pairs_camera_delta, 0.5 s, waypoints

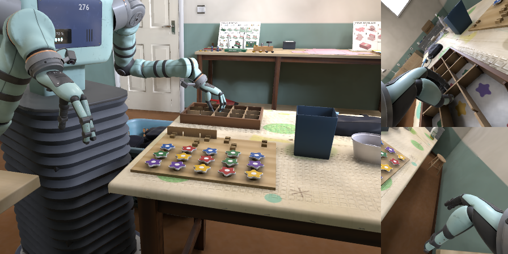R -218 6 578, 0 95 32, 77 21 -61, 81, tips 13 -10 103, 18 89 104, 3 89 105. L 101 -65 1207, 13 95 28, -96 6 27, 12, tips 13 -27 105, 18 -52 105, 4 -51 105. Base. Camera 364, 0 -95 -32

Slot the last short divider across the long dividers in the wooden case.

L: position x=+0 y=-20 z=-6 grip=+1 thumb thumb_x=+0 thumb_y=+0 thumb_z=+0 index index_x=+0 index_y=+0 index_z=+0 middle middle_x=+0 middle_y=+0 middle_z=+0 | base forward=+0 left=+0 turn_left=+0.0
